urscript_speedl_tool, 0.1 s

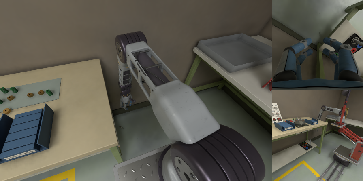R -79 845 564, 0 100 0, -56 0 -83, 30, tips 18 -23 147, 18 23 146, -18 23 147, -18 -23 146. Base. Head -19 49. Camera 1359, 0 76 65, 100 0 0

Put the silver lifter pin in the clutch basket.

speedl(in_tool([0.002, 0.002, 0.096, 0.00, 0.00, 0.00]), a=5)
rq_move(195)
set_thumb([0.000, 0.000, 0.000])
set_index([0.000, 0.000, 0.000])
set_middle([0.000, 0.000, 0.000])
set_ring([0.000, 0.000, 0.000])
set_base([0.000, 0.000, 0.00])
set_head([0.00, 0.00])
